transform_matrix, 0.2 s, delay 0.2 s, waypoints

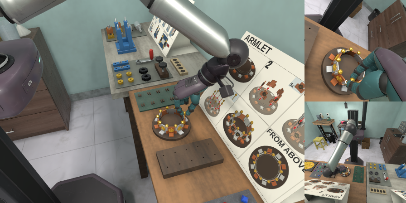R 552 -30 63, 3 10 -99, -95 30 0, 0, tips 18 38 124, 16 57 126, 7 45 63, -10 43 56, -22 42 51. Base. Camera 357 -486 525, 15 75 -64, 97 -24 -7
matrix: -0.303 -0.953 0.033 0.552 -0.948 0.305 0.096 -0.030 -0.101 -0.002 -0.995 0.063; gripper: 0.000; thumb: 0.018 0.038 0.124; index: 0.016 0.057 0.126; middle: 0.007 0.045 0.063; ring: -0.010 0.043 0.056; little: -0.022 0.042 0.051
base: 0.000 0.000 0.000

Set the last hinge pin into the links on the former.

matrix: -0.304 -0.952 0.028 0.552 -0.946 0.305 0.108 -0.030 -0.111 0.007 -0.994 0.057; thumb: 0.017 0.050 0.120; index: 0.018 0.044 0.121; little: -0.021 0.041 0.051
